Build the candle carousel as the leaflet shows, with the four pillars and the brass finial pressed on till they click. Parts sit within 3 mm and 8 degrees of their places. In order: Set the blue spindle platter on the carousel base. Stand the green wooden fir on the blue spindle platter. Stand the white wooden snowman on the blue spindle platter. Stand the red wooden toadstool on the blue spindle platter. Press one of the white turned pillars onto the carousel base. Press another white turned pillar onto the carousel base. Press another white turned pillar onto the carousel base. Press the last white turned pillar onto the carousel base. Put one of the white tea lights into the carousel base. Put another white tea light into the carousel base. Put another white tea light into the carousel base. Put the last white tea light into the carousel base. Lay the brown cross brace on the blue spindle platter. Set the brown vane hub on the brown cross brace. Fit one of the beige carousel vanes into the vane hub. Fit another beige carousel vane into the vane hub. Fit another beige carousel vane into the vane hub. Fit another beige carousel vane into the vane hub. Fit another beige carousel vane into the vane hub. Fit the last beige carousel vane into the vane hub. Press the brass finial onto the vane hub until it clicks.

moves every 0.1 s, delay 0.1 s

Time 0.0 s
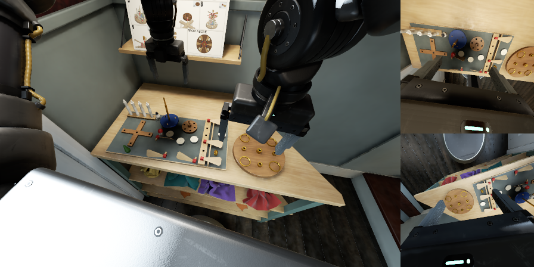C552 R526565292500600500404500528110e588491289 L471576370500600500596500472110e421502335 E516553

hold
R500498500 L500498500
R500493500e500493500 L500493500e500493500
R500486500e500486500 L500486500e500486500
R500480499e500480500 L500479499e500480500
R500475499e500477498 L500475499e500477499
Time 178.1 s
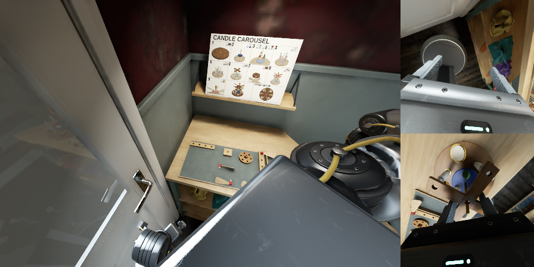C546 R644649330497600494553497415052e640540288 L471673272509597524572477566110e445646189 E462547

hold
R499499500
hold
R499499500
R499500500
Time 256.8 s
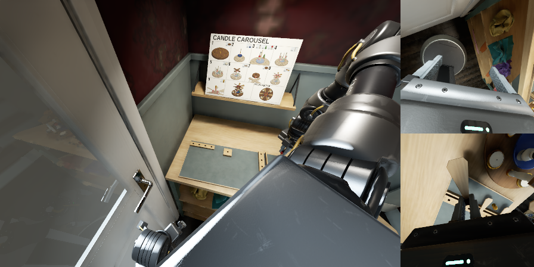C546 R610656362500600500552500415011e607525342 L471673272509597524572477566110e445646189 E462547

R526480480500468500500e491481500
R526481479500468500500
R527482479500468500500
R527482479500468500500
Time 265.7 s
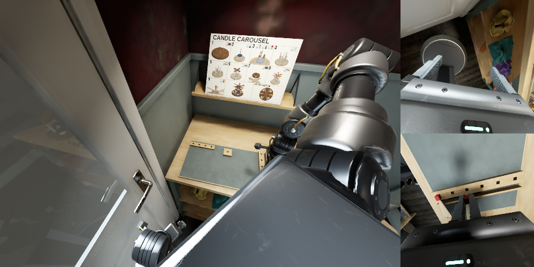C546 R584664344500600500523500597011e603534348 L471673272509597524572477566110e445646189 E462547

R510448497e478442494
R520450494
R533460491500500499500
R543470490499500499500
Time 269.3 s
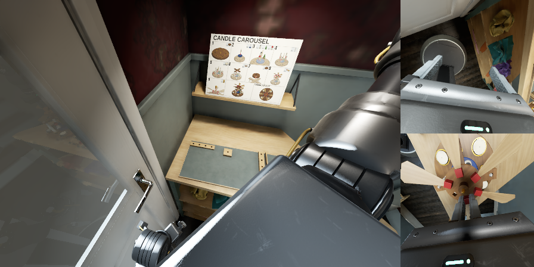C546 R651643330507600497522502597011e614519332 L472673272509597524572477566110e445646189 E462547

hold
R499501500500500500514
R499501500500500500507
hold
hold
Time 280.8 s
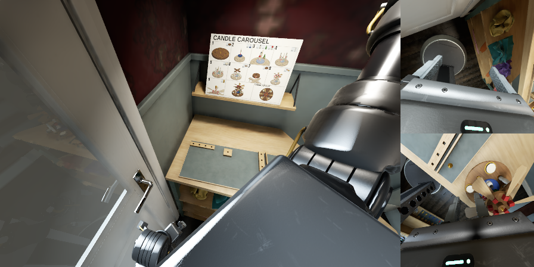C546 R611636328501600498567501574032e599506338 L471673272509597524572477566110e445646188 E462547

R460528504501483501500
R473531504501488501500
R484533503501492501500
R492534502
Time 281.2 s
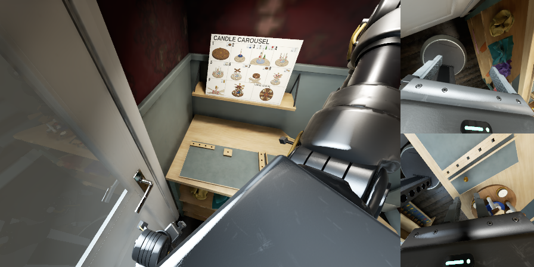C546 R597648330500600499549500587032e603518342 L472673272509597524572477566110e446646189 E462547

R497535500500498500500
R499534500
R500533500
R500526500
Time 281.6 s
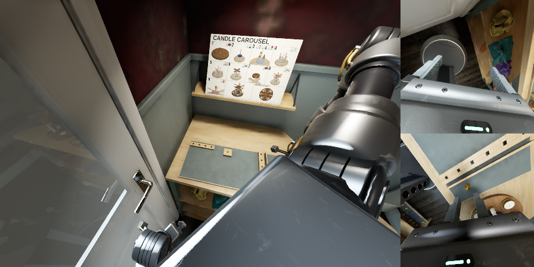C546 R595662331500600499546501589032e610533342 L471673272509597524572477566110e445646189 E462547

R500517500
R500508500
hold
hold
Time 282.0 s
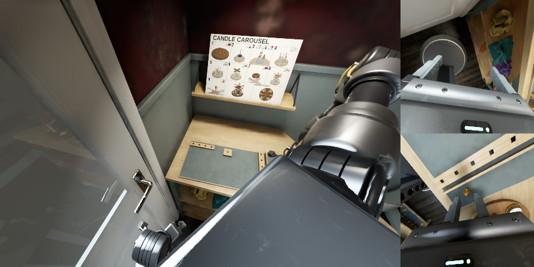C546 R595669330500600499546501589032e613539340 L471673272509597524572477566110e445646189 E462547

R500500500
hold
R500501500
R500507500
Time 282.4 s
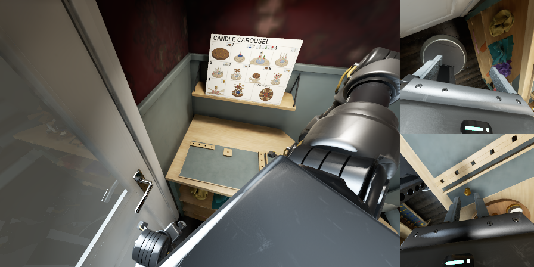C546 R595669330500600500546500589032e613539340 L471673272509597524572477566110e445646189 E462547

R499514500
R500520500
R500522500
R500520500
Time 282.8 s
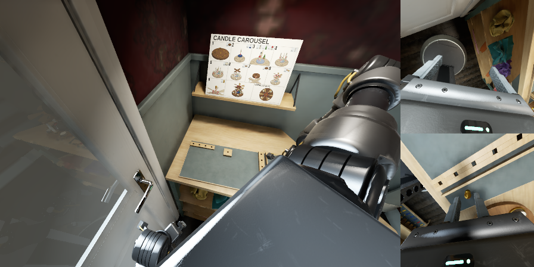C546 R595674331500600500546501589032e615544339 L472673272509597524572477566110e445646189 E462547

R500516500
R500511500
R499507500
hold
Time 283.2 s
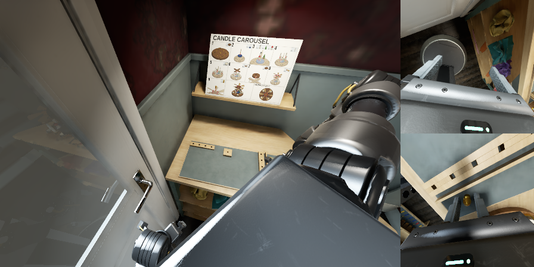C546 R595681331500600499546501589032e618553336 L471673272509597524572477566110e445646189 E462547

hold
hold
R500500500500500500468
hold
hold
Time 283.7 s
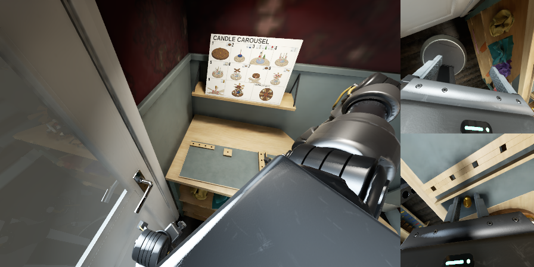C546 R595682331500600500546501589032e618553336 L471673272509597524572477566110e445646189 E462547

hold
hold
hold
R500496500
R500490500
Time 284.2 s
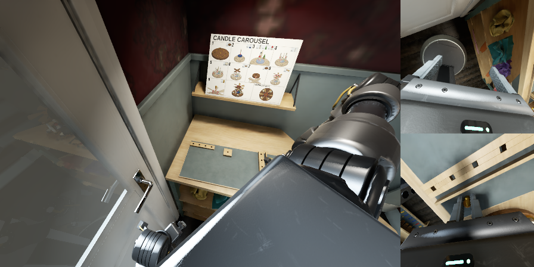C546 R595682331500600500546501589016e618552336 L471673272509597524572477566110e445646189 E462547

R500483499
R499478499
R499478499
R499485500
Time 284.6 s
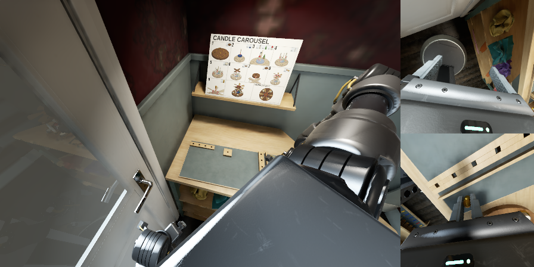C546 R595676330500600500546500589016e616546338 L471673272509597524572477566110e445646189 E462547

R500492500
hold
hold
hold
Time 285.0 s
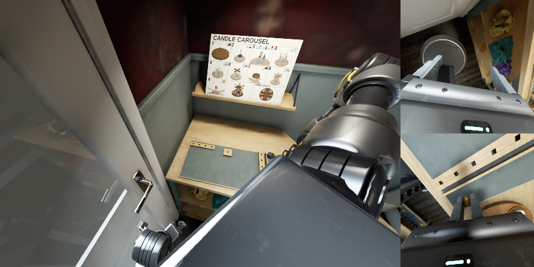C546 R595671331500600500546500589016e614542340 L471673272509597524572477566110e445646189 E462547

hold
R499489499e492488506
R500477499
R501462500
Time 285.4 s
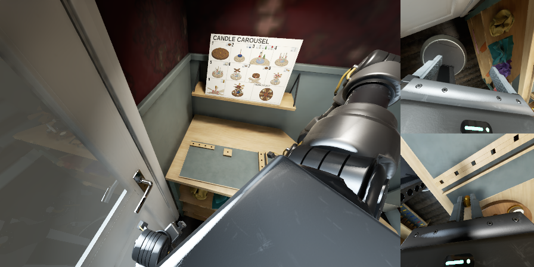C546 R595667330500600500546500589016e611537341 L471673272509597524572477566110e445646189 E462547

R503452500500502500500
R511448501500505500500
R520451501500508500500
R532457501500512500500
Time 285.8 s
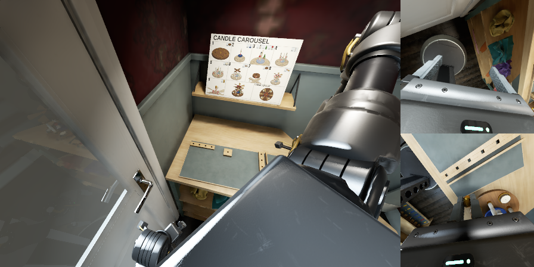C546 R599647331500600500551500586016e602515342 L472673272509597524572477566110e446646189 E462547

R541464500500516500500
R548472500500520500500
R552479501500521500500
R554482501500522500500
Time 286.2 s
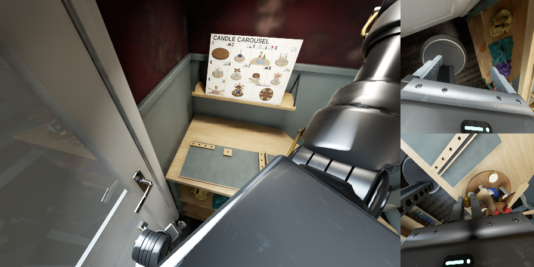C546 R617635331500600500572500570016e600505337 L472673272509597524572477566110e445646189 E462547

R554482500500521500500e509497490
R552483500500521500500
R548487500500520500500
R536500500500515499500
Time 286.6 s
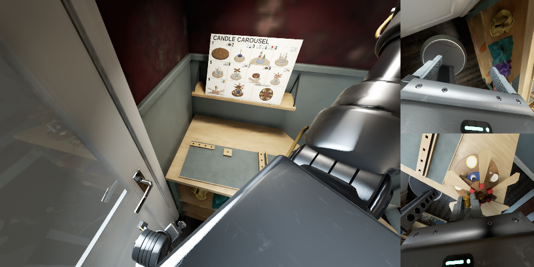C546 R636629331499600499587501549016e604504333 L471673272509597524572477566110e445646189 E462547

R523512501500509499500
R510516501
R503512501
R499506500
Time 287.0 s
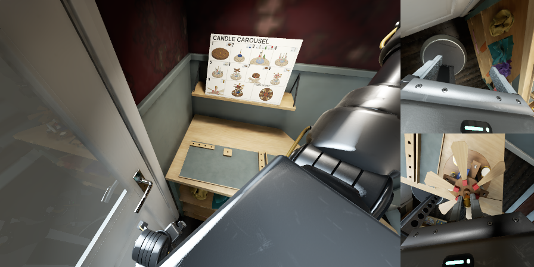C546 R644633332499600499592501538016e609509331 L471673272509597524572477566110e445646189 E462547

R498503499
R499501499
hold
hold
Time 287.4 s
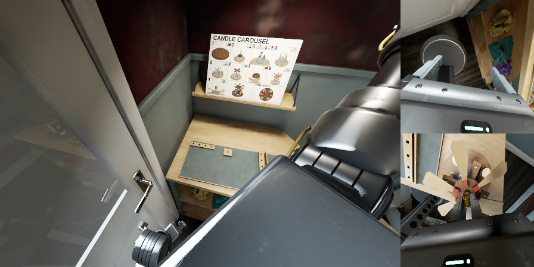C546 R645634332500600499592500538016e610511332 L471673272509597524572477566110e445646189 E462547

hold
hold
R499500498
R498501497
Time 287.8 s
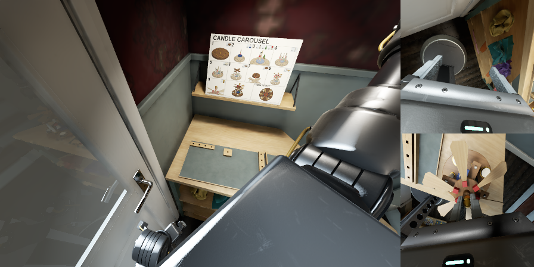C546 R644634332500600499592500538016e610511332 L471673272509597524572477566110e445646189 E462547

R499503497
R500504499
R500504500
R499504500
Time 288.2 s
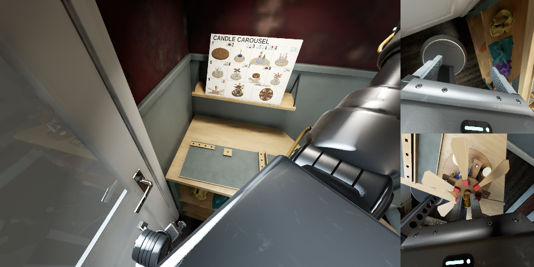C546 R644636331500600499592500538016e610512332 L471673272509597524572477566110e445646189 E462547

R499505500
R499506499
R500506499
R500506500
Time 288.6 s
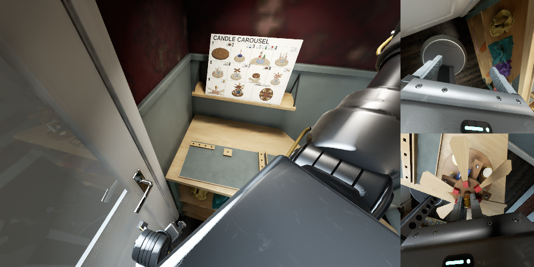C546 R644638331500600499592500538016e611514332 L471673272509597524572477566110e445646189 E462547

R500505500
R499505500
hold
R500505500
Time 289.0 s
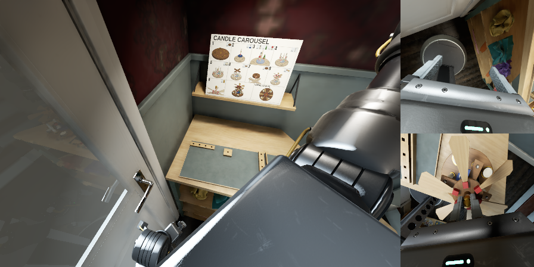C546 R644639331500600500592500538016e612514332 L472673272509597524571477566110e446646189 E462547

hold
hold
hold
R500502500500500500509
R500499500
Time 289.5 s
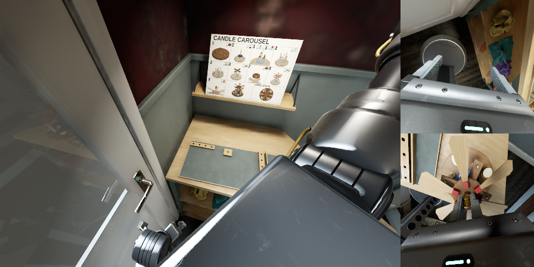C546 R644639331500600500592500538016e612514332 L472673272509597524571477566110e446646189 E462547

R500497500
R500495500500500500509
hold
R499496499500500500509
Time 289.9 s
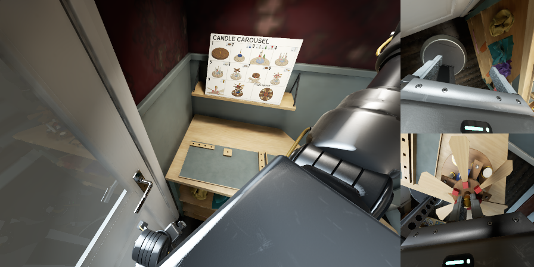C546 R644638331500600500592500538017e611513332 L471673272509597524572477566110e445646188 E462547

hold
hold
hold
R500501500
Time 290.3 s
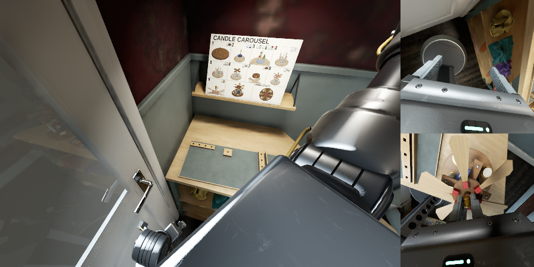C546 R644638331500600500592500538017e611513332 L471673272509597524572477566110e445646189 E462547

R500502499
R499503499
R500503500500500500515
R500502500500500500507
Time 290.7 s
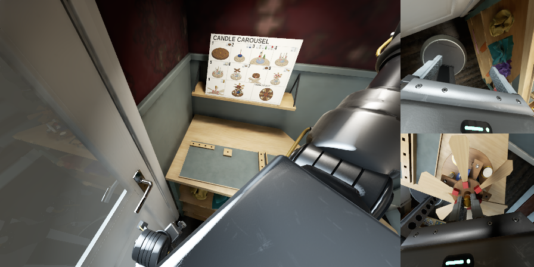C546 R644639331500600500592500538017e612514332 L471673272509597524572477566110e445646189 E462547

hold
hold
R500499500
R499492500
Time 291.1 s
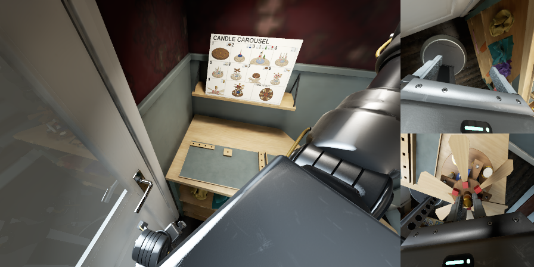C546 R644639331500600500592500538024e612514332 L471673272509597524572477566110e445646189 E462547

R499482500
R499469500
R498460500500500500540
R498456500500500500540
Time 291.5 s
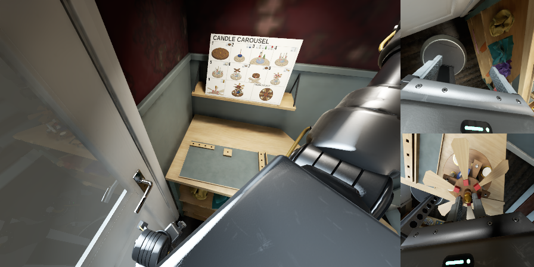C546 R644630331500600500592500538024e607505331 L471673272509597524572477566110e445646189 E462547

R499458500500500500540
R500466500500500500539
R500476499
R500486500
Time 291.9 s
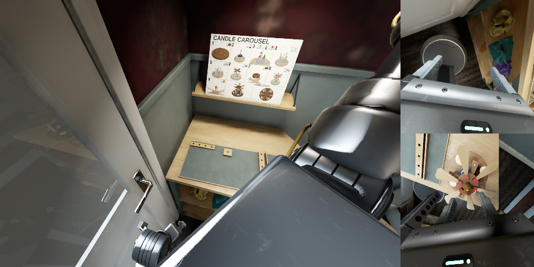C546 R644616331500600500592500538060e602497328 L472673272509597524572477566110e446646189 E462547

R501491500
hold
hold
hold
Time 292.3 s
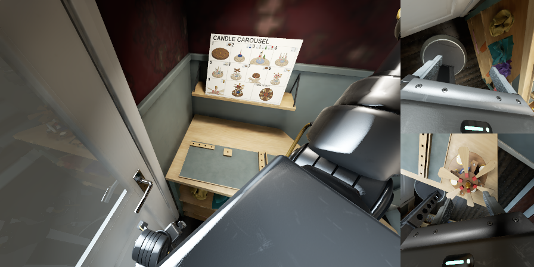C546 R644612331500600500592500538070e600494327 L471673272509597524572477566110e445646189 E462547

hold
hold
hold
hold
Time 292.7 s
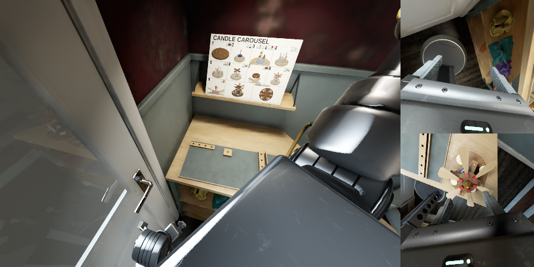C546 R644612331500600500592500538070e600494327 L471673272509597524572477566110e445646189 E462547

hold
hold
hold
hold
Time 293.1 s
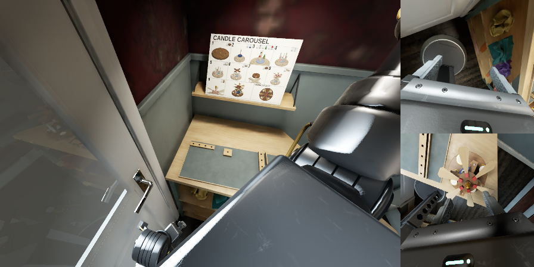C546 R644612331500600500592500538070e600494327 L471673272509597524572477566110e445646189 E462547

done
